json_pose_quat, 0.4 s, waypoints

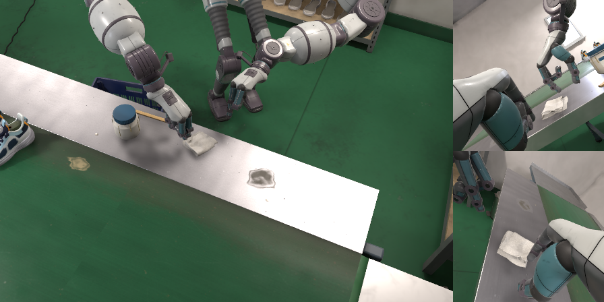R 764 -553 853, 0 0 -100, 92 39 0, 25, tips 21 27 153, 22 89 155, 9 55 93. L 763 -369 860, 45 -51 -73, -49 55 -68, 0, tips 30 -54 100, 26 -59 154, 8 -54 93. Camera 1678 -797 1997, -55 25 -80, 37 93 4
{"right": {"position": [0.764, -0.553, 0.853], "rotation": [0.001, 0.552, 0.834, 0.002], "gripper": 0.025, "thumb": [0.021, 0.027, 0.153], "index": [0.022, 0.089, 0.155], "middle": [0.009, 0.055, 0.093]}, "left": {"position": [0.763, -0.369, 0.860], "rotation": [0.126, -0.330, 0.871, -0.342], "gripper": 0.000, "thumb": [0.030, -0.054, 0.100], "index": [0.026, -0.059, 0.154], "middle": [0.008, -0.054, 0.093]}}

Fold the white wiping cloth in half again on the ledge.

{"right": {"position": [0.785, -0.508, 0.843], "rotation": [0.021, 0.584, 0.811, 0.025]}, "left": {"position": [0.763, -0.369, 0.859], "thumb": [0.030, -0.055, 0.100], "index": [0.026, -0.059, 0.153], "middle": [0.009, -0.055, 0.093]}}
